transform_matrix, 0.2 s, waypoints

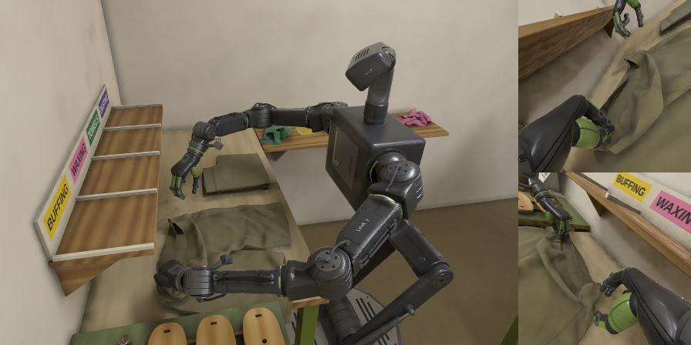R 586 -169 123, -1 18 -98, 85 52 9, 36, tips 15 23 124, 24 74 125, 6 73 125, -10 40 66, -22 39 59. L 646 165 36, 18 -25 -95, -54 78 -31, 0, tips 14 -42 124, 24 -47 125, 6 -48 125, -10 -43 56, -22 -42 51. Base. Camera 563 908 844, -18 -84 -52, -98 21 1
right matrix: -0.529 0.848 -0.013 0.586 0.833 0.522 0.184 -0.169 0.163 0.087 -0.983 0.123; gripper: 0.036; thumb: 0.015 0.023 0.124; index: 0.024 0.074 0.125; middle: 0.006 0.073 0.125; ring: -0.010 0.040 0.066; little: -0.022 0.039 0.059
left matrix: -0.824 -0.539 0.177 0.646 -0.567 0.784 -0.251 0.165 -0.003 -0.307 -0.952 0.036; gripper: 0.000; thumb: 0.014 -0.042 0.124; index: 0.024 -0.047 0.125; middle: 0.006 -0.048 0.125; ring: -0.010 -0.043 0.056; little: -0.022 -0.042 0.051
base: 0.000 0.000 0.000

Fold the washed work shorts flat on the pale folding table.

right matrix: -0.595 0.804 -0.003 0.590 0.793 0.588 0.159 -0.157 0.129 0.092 -0.987 0.121; gripper: 0.034; index: 0.024 0.073 0.125; little: -0.021 0.039 0.059
left matrix: -0.823 -0.540 0.177 0.647 -0.568 0.784 -0.252 0.165 -0.003 -0.308 -0.952 0.036; thumb: 0.021 -0.081 0.101; index: 0.016 -0.028 0.115; middle: 0.004 -0.030 0.113; little: -0.021 -0.041 0.051
